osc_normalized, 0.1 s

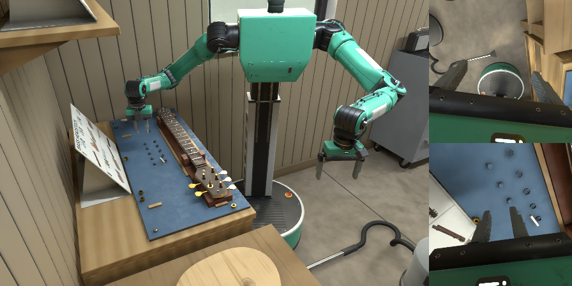R 262 -612 127, 1 1 -100, -8 100 0, 32. L 702 130 197, 0 0 -100, 0 -100 0, 110. Base. Camera 1524 -257 833, -85 -1 -52, 0 100 -2

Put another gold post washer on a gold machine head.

[-0.113, -0.027, 0.000, -0.005, -0.002, -0.052, 0.42, 0.000, 0.000, 0.000, 0.000, 0.000, 0.000, -1.00, 0.000, 0.000, 0.000]
